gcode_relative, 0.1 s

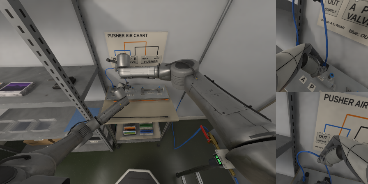R 803 219 271, 22 43 -88, 97 -2 23, 0, tips 17 43 135, 18 56 136, 7 49 67, -11 46 60. L 807 141 83, 62 -50 -61, -63 -78 0, 0, tips 17 -39 133, 18 -61 135, 7 -49 68, -11 -46 60. Base. Head 3 44. Camera 136 6 667, 72 4 -70, 5 -100 0

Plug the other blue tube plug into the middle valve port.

T2 G91 G1 X0.1 Y-0.1 Z1.5
